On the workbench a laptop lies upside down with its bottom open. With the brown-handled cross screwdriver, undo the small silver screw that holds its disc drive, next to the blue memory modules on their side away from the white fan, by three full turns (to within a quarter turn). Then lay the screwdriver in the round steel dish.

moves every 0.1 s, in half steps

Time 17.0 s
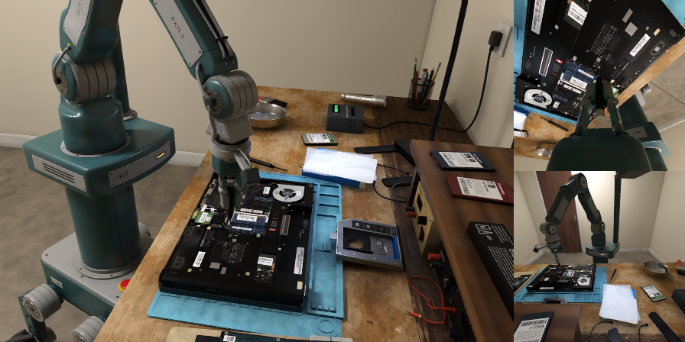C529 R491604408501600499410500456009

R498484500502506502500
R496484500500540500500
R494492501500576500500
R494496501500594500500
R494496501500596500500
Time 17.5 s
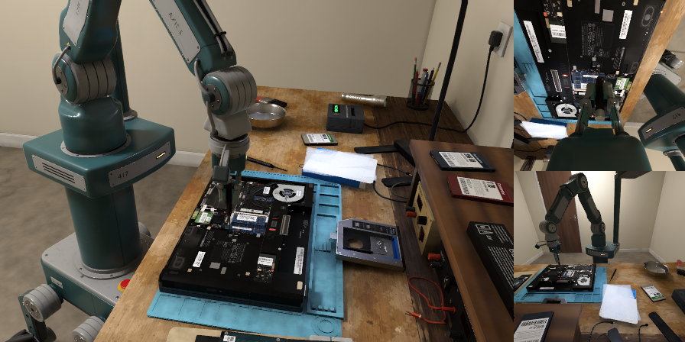C529 R490602409500600500401500512009

R494496501500596500500
R494498503500596500500
R497498504498596500500
R497496504498596500500
R497496504500596500500
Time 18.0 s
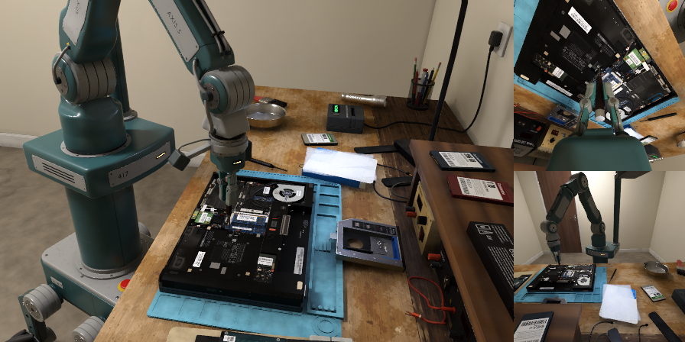C529 R490602409500600499447501585009

R497496504500596500500
R499496504500596500500
R499496504500596500500
R499498504500596500500
R500498504500596500500
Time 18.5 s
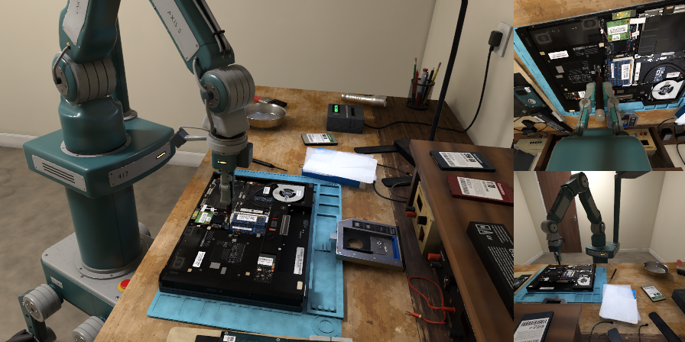C529 R490602410500600500534500594009

R502498504500596500500
R502496502500596500500
R500496502500596500500
R502496502500596500500
R502498500500598500500
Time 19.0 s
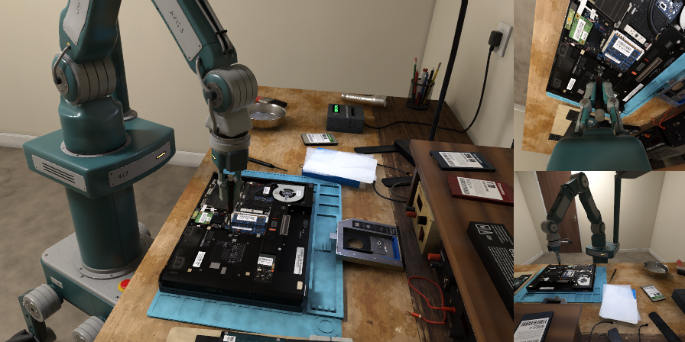C529 R491602411500600500595500531009

R502498500498598500500
R502498500498596500500
R502496500500596498500
R500496498500596498500
R500496496500596500500
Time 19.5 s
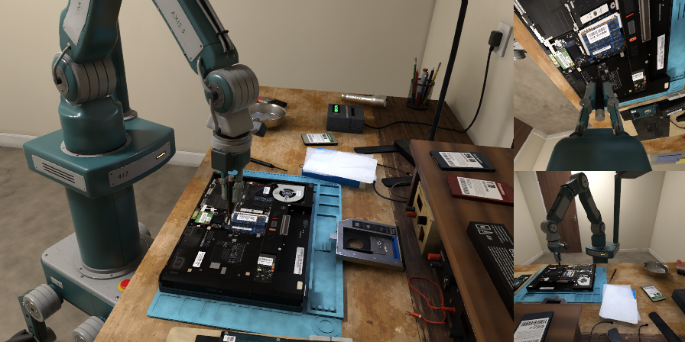C529 R491602411500600500583500445009

R500498496500596500500
R500498496500596500500
R500496498498596500500
R500496498498596500500
R500498496500596500500
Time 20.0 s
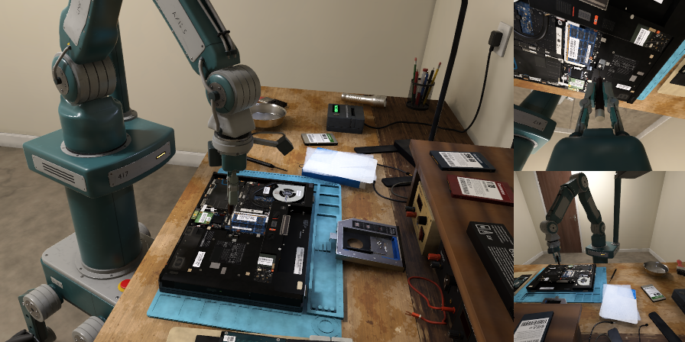C529 R492602410500600499508499400009

R498498496500590500500
R498498498500556500500
R498500500500520500500
hold
hold
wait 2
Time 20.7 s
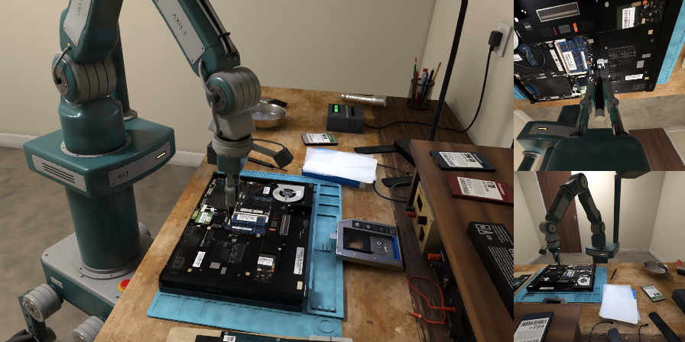C529 R492603409500600500474500403009

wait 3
R498500498
R498502496
R498504498
R498504500
R498504500
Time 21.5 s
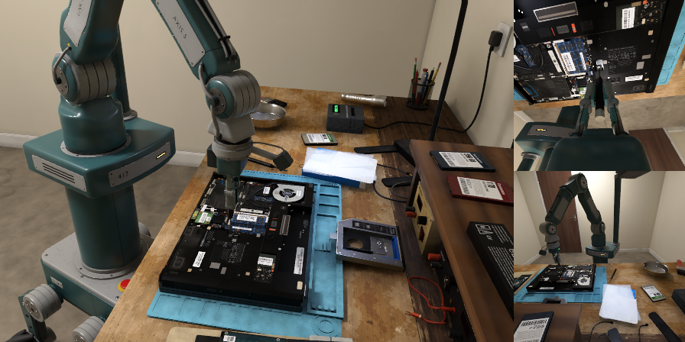C529 R492604409500600500474500403009

R498504500
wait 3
R498504500
hold
hold
R498504502500454498500
R499504504500408498500
R499504504500390500500
